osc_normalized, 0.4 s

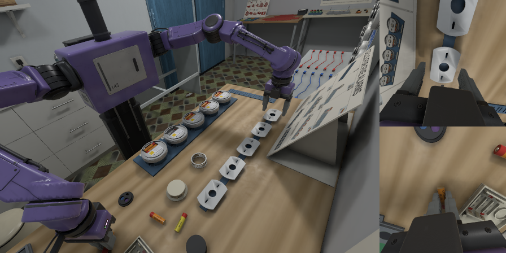R 525 -386 19, 0 0 -100, 76 65 -1, 13. L 650 346 43, 0 0 -100, -100 -2 0, 70. Base. Camera 829 -316 485, -58 53 -62, 74 66 -13

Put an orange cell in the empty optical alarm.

[-0.025, 0.069, 0.176, 0.000, 0.000, 0.000, 0.83, 0.000, 0.000, 0.000, 0.000, 0.000, 0.000, -0.49, 0.000, 0.000, 0.000]
